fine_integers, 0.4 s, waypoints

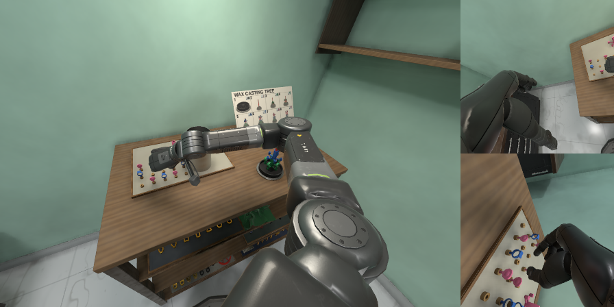R 549 -237 89, 56 -28 -78, 44 90 -1, 12, tips 15 28 124, 15 66 125, 6 44 74, -10 40 66, -21 39 60. L 367 50 510, 0 1 -100, -100 0 0, 96, tips 15 12 123, 21 -106 124, 4 -106 125, -13 -107 122, -28 -104 102. Head -49 37. Camera 97 -68 530, 48 -60 -64, -75 -66 6
54894,-23720,8931,5572,24141,-2036,1152,1498,2824,12397,1529,6568,12542,645,4384,7431,-954,3997,6635,-2114,3860,5981,36750,5027,51012,-22187,22225,106,9600,1532,1199,12310,2107,-10568,12423,397,-10621,12529,-1254,-10689,12155,-2814,-10437,10222,-8537,6389

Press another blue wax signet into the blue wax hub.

55905,-23017,7082,4980,24019,-1805,1157,1510,2809,12400,1527,6537,12537,641,4388,7445,-957,4001,6636,-2095,3858,5991,36749,5024,51005,-22196,22218,100,9600,1534,1198,12311,2107,-10568,12423,397,-10621,12529,-1254,-10689,12155,-2814,-10437,10222,-8531,6387
